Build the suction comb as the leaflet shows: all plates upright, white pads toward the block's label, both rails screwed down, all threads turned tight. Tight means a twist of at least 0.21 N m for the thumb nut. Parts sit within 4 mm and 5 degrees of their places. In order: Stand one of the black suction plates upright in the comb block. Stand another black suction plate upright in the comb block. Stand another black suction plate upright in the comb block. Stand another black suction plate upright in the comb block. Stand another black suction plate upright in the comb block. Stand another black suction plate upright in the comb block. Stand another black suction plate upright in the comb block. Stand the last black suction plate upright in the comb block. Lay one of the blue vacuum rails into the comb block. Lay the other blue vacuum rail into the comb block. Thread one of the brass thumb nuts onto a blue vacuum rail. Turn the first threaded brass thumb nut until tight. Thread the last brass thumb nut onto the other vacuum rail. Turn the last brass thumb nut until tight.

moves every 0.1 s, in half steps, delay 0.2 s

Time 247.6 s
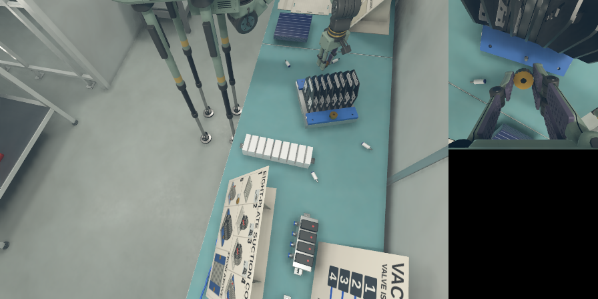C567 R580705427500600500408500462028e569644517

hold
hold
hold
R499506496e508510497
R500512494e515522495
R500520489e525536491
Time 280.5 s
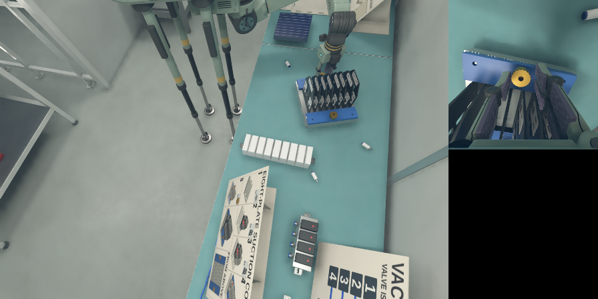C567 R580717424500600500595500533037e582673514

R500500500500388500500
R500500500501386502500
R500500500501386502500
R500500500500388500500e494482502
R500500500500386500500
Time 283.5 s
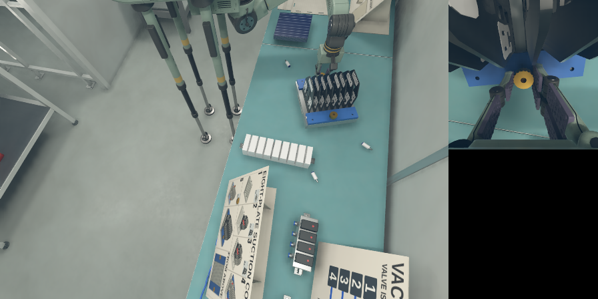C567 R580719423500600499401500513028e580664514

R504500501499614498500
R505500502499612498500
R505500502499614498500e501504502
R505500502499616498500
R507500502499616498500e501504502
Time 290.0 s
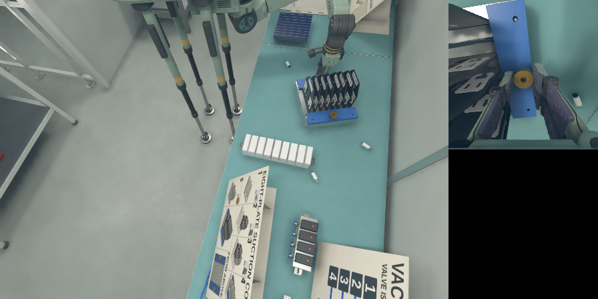C567 R580719424499600500506500600028e582672513

R504500501499556498500
R504500501499536498500
R504500501
hold
hold
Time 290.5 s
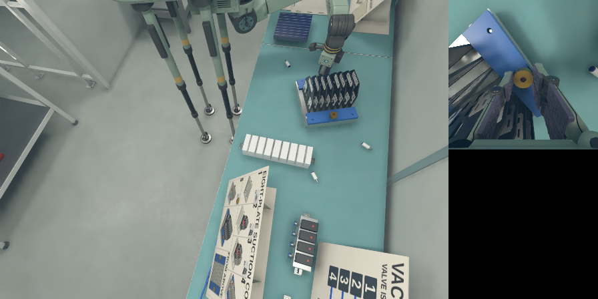C567 R580719424499600499552501585029e583675513

R504500501500508500500e497492503
R504500501499516498500e495484504
R504500501499520498500e495482504
R503500501501522497500e495482504
R503500503502522499500
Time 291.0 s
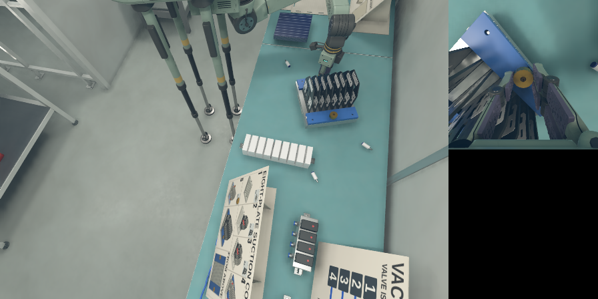C567 R580719423499600499557501582029e582674513

R503500503500522500500
R503500503500522500500
R503500503501520497500
R503500501501514497500
hold
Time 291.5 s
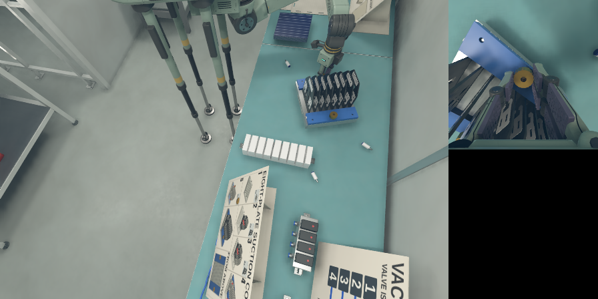C567 R580719423499600499572501569029e582673513

hold
R505500502500502500514
R505500502500502500510
hold
R500500500
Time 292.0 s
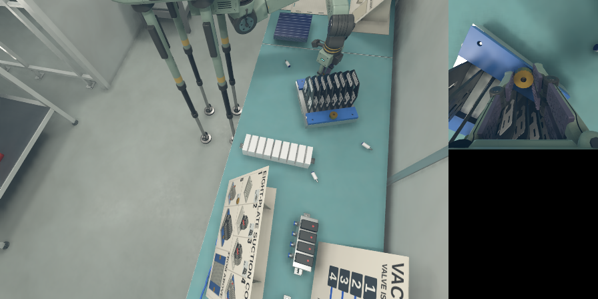C567 R580719424499600500576501566029e582673513

hold
R500494500
R501486502
R499474504
R499466509500500500505
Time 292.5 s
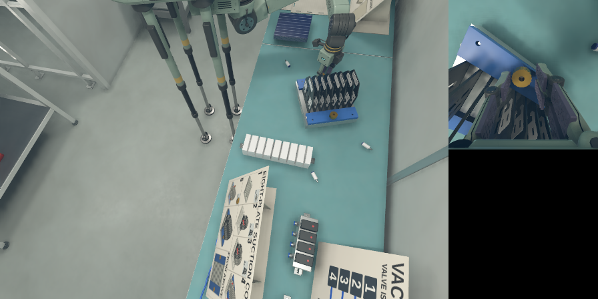C567 R580719424499600500576501565038e582673513

R494456519
R487450530500500500511
R478442541
R474440547500500500518
R471440550
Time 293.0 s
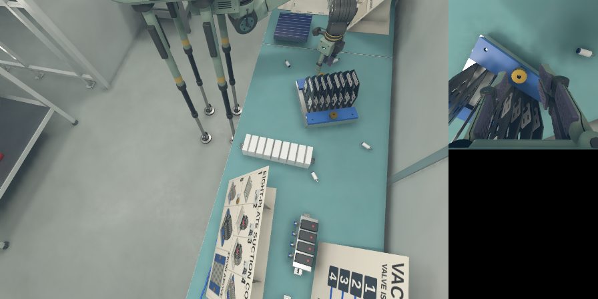C567 R578707429500600499576501565050e580669516

R465444552502500499527
R463450551
R464460549e469464545
R465466546e458454549
R468472541501500502500
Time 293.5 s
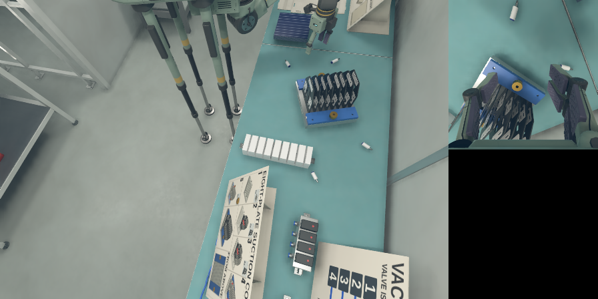C567 R570694441501600499576500565077e574662527

R476480529
R489490517
R494496508
hold
hold
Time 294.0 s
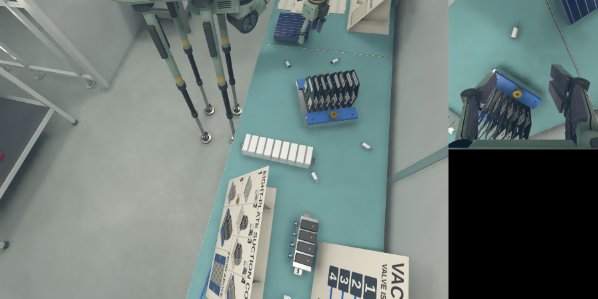C567 R563687450500600499576500565080e567656535

hold
hold
hold
hold
hold
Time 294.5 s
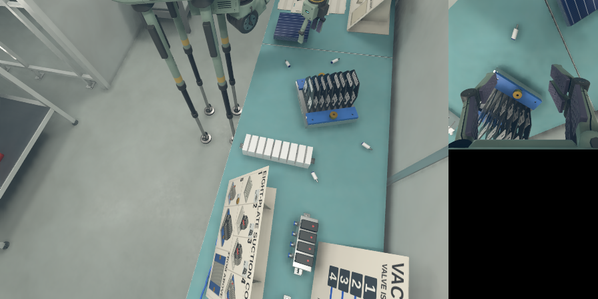C567 R563687450500600499576500565080e567657536

hold
hold
hold
hold
hold
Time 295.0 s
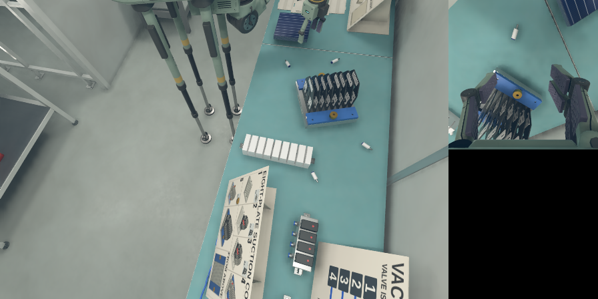C567 R563687450500600499576500565080e567657536

done
